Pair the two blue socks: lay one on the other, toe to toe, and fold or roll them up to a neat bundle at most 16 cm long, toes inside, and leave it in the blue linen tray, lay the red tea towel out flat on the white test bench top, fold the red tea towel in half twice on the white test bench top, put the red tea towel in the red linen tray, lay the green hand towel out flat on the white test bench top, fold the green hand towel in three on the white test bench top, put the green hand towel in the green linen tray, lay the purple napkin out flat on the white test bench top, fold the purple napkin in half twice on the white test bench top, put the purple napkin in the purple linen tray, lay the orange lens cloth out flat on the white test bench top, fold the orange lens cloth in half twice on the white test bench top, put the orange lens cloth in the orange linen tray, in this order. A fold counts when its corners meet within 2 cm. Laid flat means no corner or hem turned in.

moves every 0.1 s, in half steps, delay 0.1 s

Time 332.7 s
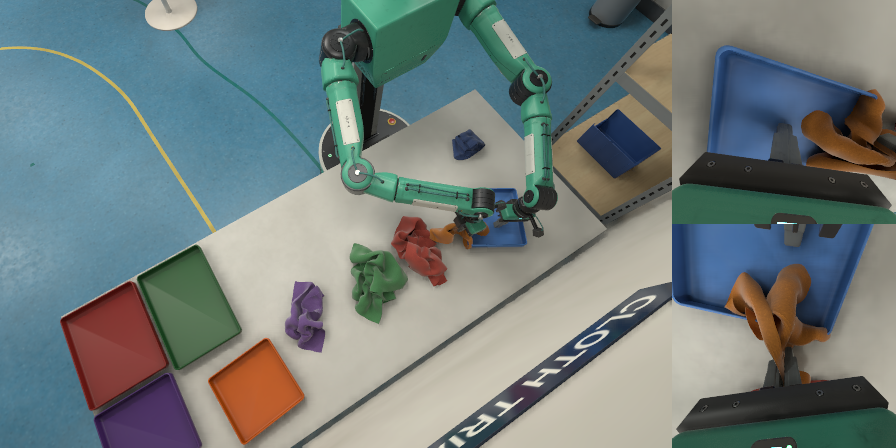C569 R602792360500600500541500409003e511738383 L638802366477597496403477488000e651731461

R506480504
hold
R500492502
hold
hold
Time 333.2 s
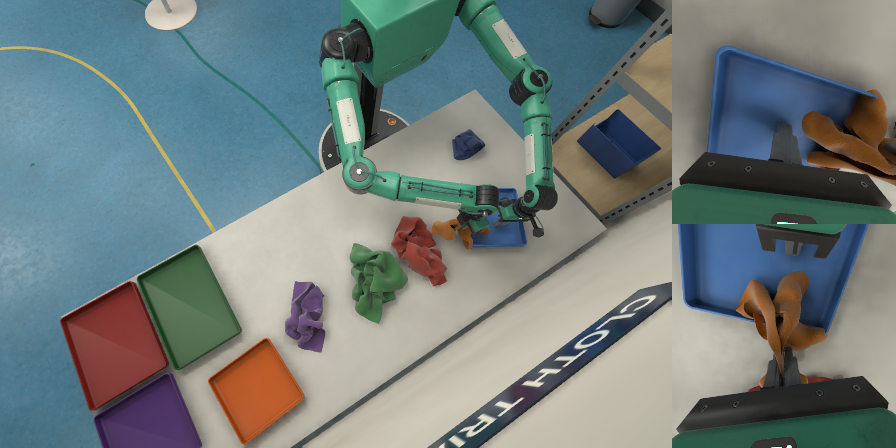C569 R603789361500600500541500409003e512737383 L638801366477597496404477488000e651731461

hold
R500494502
hold
hold
R500492502
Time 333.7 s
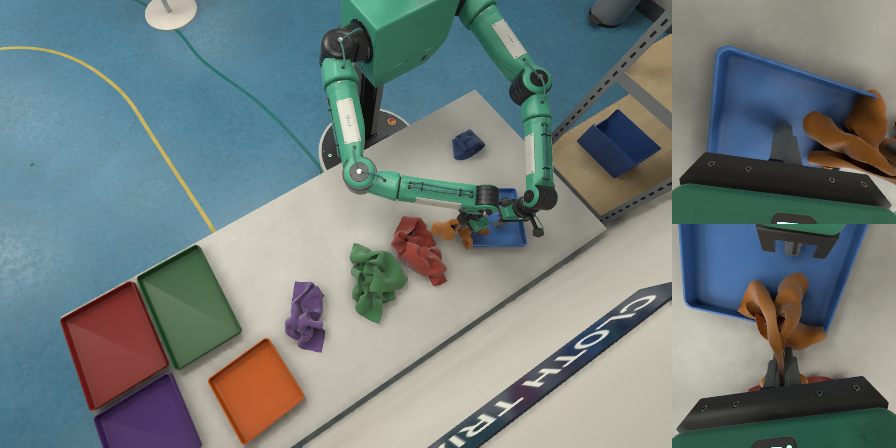C569 R603789361500600500541500409003e512737383 L638801366477597496404477488000e651731461

R500490504
R500486508
R502482512
R502480512
R502482510
